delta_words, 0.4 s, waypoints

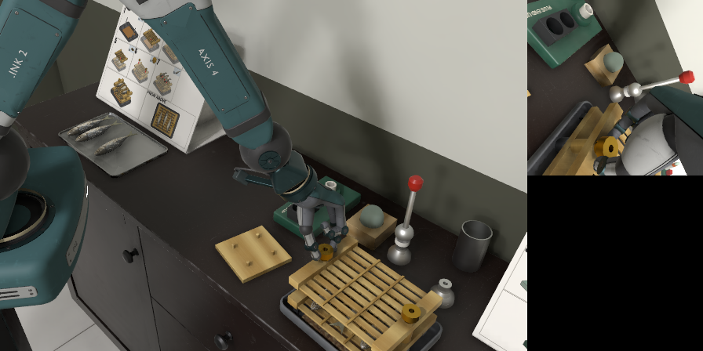R 109 634 644, 11 93 -34, 79 13 60, 13, tips 15 27 124, 16 66 125, 6 44 73. Base. Camera 1597, 0 60 80, 100 -1 0

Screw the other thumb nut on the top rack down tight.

R right 1 near 1 tipaway 12 cw 23 tipleft 6 close 13t502515496i502486496m500500496 B500500500
